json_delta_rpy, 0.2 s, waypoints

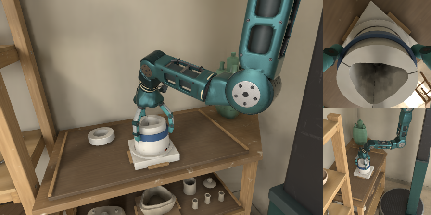R 393 159 113, 1 1 -100, -100 -10 -1, 117, tips 0 -68 153, 58 34 153, -57 33 153. Base. Camera -229 316 449, 88 -28 -38, -33 -94 -5

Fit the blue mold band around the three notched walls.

{"arm": {"position": {"x": 0.0, "y": 0.1, "z": -1.6}, "rotation": {"roll": 0.1, "pitch": 0.1, "yaw": 0.0}, "grip": 0.82, "thumb": {"thumb_x": 0.0, "thumb_y": -4.0, "thumb_z": 0.0}, "index": {"index_x": 2.5, "index_y": 2.0, "index_z": 0.0}, "middle": {"middle_x": -3.0, "middle_y": 1.5, "middle_z": 0.0}}}
